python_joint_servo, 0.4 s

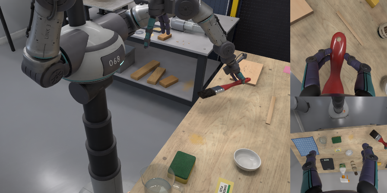R joints 161 1 48 75 -15 -92 -45, 275 -19 1320, 0 0 -100, 0 100 0, 83, tips 0 -50 96, 8 49 97, -8 49 97. L joints 119 16 -17 82 28 -4 93, 445 382 1020, 47 28 -84, 72 -66 19, 22, tips 0 15 95, 8 -18 97, -8 -19 96. Torso joints 455. Camera 567 -546 1585, -42 68 -60, 85 52 0
right.servo_j([2.804, 0.025, 0.839, 1.312, -0.266, -1.614, -0.778])
right.gripper.move(0.083)
right.move_thumb(0.000, -0.050, 0.096)
right.move_index(0.008, 0.049, 0.097)
right.move_middle(-0.008, 0.049, 0.097)
left.servo_j([2.078, 0.279, -0.299, 1.432, 0.497, -0.063, 1.619])
left.gripper.move(0.022)
left.move_thumb(0.000, 0.015, 0.095)
left.move_index(0.008, -0.018, 0.097)
left.move_middle(-0.008, -0.019, 0.096)
torso.move(0.455)

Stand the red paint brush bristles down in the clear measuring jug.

right.servo_j([2.806, 0.025, 0.839, 1.314, -0.265, -1.614, -0.777])
left.servo_j([2.131, 0.321, -0.260, 1.482, 0.463, -0.021, 1.573])
left.gripper.move(0.007)
left.move_thumb(0.000, -0.014, 0.076)
left.move_index(0.008, 0.013, 0.081)
left.move_middle(-0.008, 0.006, 0.086)
